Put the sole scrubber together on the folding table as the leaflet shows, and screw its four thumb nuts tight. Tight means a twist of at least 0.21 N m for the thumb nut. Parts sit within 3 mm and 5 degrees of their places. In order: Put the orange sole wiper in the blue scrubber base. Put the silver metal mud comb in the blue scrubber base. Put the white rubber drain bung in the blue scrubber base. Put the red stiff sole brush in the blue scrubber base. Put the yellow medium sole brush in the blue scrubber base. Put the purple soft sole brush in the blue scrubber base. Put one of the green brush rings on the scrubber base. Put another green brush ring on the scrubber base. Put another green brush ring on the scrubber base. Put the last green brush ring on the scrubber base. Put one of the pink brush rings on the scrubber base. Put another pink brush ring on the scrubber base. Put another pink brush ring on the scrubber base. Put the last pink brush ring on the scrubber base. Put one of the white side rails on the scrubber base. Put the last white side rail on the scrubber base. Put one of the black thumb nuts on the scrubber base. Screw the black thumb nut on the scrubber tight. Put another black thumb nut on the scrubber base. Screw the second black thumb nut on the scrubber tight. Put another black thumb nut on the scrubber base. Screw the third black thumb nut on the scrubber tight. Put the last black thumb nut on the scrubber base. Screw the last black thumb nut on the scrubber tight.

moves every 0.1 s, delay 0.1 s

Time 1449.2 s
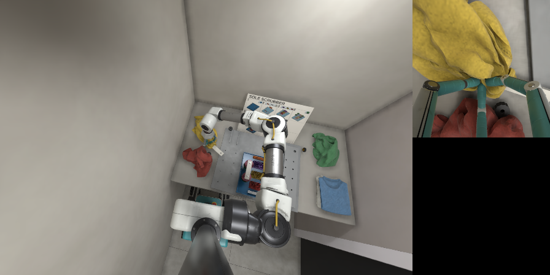C566 R503774362501600499555499417004t500491700i510508698m498502695e574659330

hold
hold
Rm499501500
hold
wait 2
Ri501500500
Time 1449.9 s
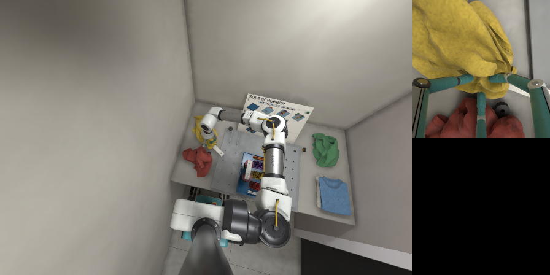C566 R503774362501600499555499417031t500478700i518511700m481511700e574659330

hold
hold
R499495499
R499490499501500500500
R502485496502500501500
R506483493504499503500
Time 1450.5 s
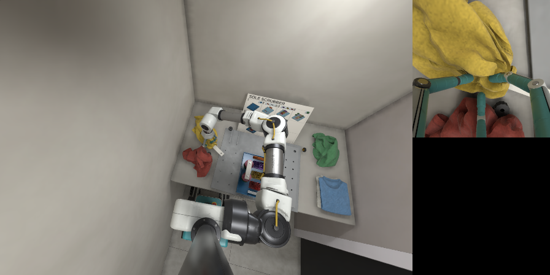C566 R503773362500600500555499417031t500478700i519511700m481511700e575657329

R512484489507497506500
R517487485510496508500
R520492481511495509500
R521496480512495509500
R521498479512495509500
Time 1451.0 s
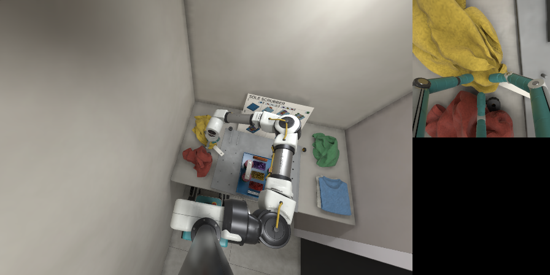C566 R508768358491599511558514420031t500478700i519511700m481511700e590651324

R521499480512495510500
R521499480511495510500
R521500480511495510500
R521500480512495510500
R521501480512495509500
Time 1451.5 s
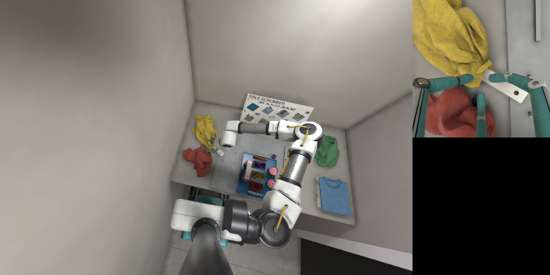C566 R515767353478594525560533427031t500478700i519511700m481511700e604651316

R519500481511495509500
R517500482510495508500
R514500485508496507500
R512500488507497506500
R509500491505498504500
